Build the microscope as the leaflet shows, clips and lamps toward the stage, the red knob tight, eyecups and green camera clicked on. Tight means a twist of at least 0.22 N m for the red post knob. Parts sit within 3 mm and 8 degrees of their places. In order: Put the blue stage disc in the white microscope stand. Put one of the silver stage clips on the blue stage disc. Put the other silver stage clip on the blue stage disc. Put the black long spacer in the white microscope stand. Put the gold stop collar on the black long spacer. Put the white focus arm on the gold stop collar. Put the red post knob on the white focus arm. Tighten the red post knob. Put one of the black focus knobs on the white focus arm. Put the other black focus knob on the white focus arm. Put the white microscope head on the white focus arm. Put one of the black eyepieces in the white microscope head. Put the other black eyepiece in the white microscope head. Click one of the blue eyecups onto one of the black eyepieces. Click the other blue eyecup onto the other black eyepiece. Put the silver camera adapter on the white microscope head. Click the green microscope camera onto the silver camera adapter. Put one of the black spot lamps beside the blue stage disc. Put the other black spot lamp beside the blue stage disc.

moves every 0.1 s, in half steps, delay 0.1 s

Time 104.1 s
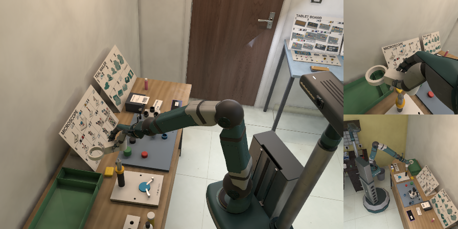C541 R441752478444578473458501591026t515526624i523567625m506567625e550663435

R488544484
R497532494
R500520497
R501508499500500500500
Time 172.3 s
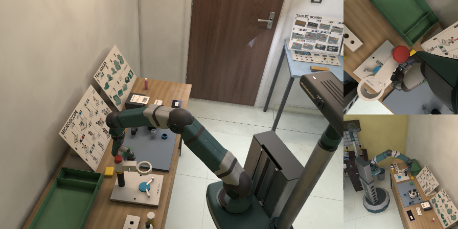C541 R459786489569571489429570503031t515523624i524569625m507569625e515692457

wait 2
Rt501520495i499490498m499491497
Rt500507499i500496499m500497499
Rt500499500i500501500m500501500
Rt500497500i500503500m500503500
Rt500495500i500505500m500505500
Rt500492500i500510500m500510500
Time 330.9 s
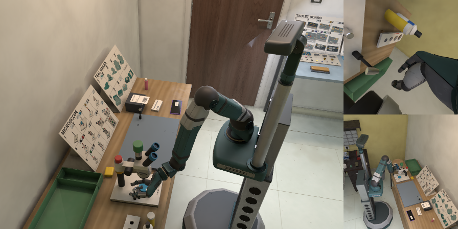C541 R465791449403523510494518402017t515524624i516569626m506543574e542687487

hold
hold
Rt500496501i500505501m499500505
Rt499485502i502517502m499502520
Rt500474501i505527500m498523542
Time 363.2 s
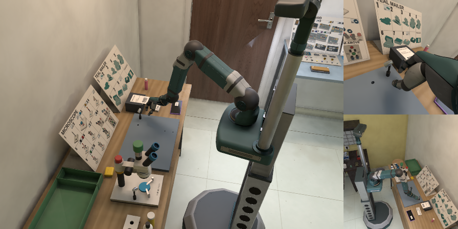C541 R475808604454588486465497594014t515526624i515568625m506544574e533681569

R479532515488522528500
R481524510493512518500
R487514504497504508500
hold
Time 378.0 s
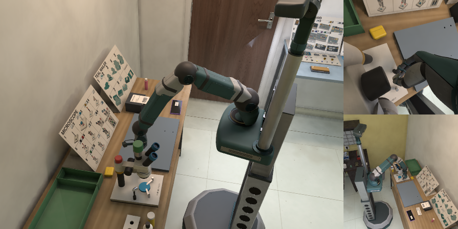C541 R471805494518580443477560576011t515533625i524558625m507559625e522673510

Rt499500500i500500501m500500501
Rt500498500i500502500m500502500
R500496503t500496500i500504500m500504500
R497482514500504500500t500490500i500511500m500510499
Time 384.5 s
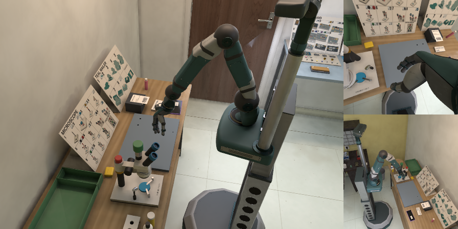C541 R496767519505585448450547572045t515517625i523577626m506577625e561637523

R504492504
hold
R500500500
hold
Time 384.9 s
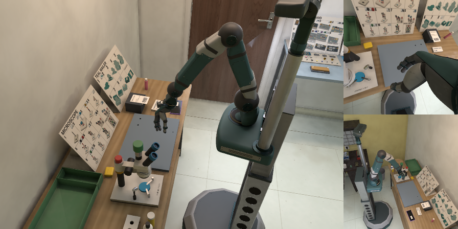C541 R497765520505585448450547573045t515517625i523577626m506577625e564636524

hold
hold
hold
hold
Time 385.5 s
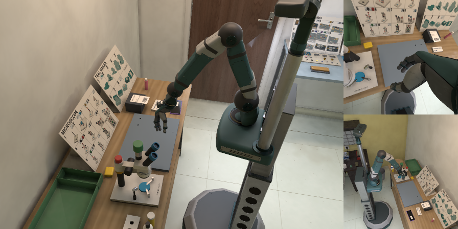C541 R497765520506585448450547573045t515517625i523577626m506577625e564636524

done
